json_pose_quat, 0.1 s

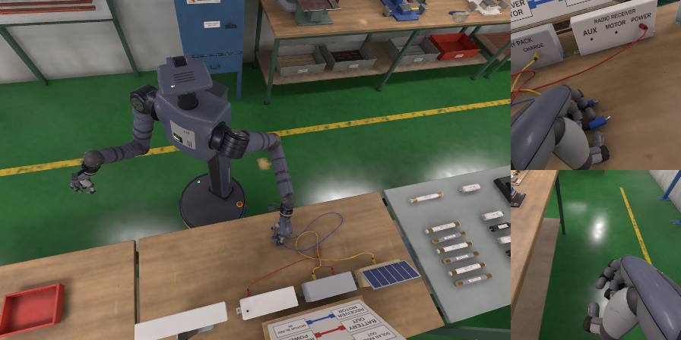R 502 -308 174, 35 26 -90, 34 -93 -14, 11, tips 17 29 106, 18 66 108, 6 44 74, -10 40 66, -22 39 60. L 191 546 -3, 36 -23 -90, -67 -74 -8, 11, tips 18 -29 106, 17 -66 108, 7 -43 74, -10 -40 66, -21 -39 60. Base. Camera 586 526 1310, -46 -17 -87, -48 87 8
{"right": {"position": [0.502, -0.308, 0.174], "rotation": [0.105, -0.962, -0.153, -0.201], "gripper": 0.011, "thumb": [0.017, 0.029, 0.106], "index": [0.018, 0.066, 0.108], "middle": [0.006, 0.044, 0.074], "ring": [-0.010, 0.040, 0.066], "little": [-0.022, 0.039, 0.060]}, "left": {"position": [0.191, 0.546, -0.003], "rotation": [0.039, 0.907, -0.360, 0.217], "gripper": 0.011, "thumb": [0.018, -0.029, 0.106], "index": [0.017, -0.066, 0.108], "middle": [0.007, -0.043, 0.074], "ring": [-0.010, -0.040, 0.066], "little": [-0.021, -0.039, 0.060]}, "base": [0.000, 0.000, 0.000]}

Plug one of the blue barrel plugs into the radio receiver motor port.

{"right": {"thumb": [0.017, 0.028, 0.106], "middle": [0.006, 0.043, 0.074], "little": [-0.021, 0.039, 0.059]}, "left": {"position": [0.191, 0.546, -0.004], "gripper": 0.006, "thumb": [0.017, -0.032, 0.107], "index": [0.018, -0.061, 0.108], "middle": [0.007, -0.044, 0.073], "little": [-0.021, -0.039, 0.059]}}
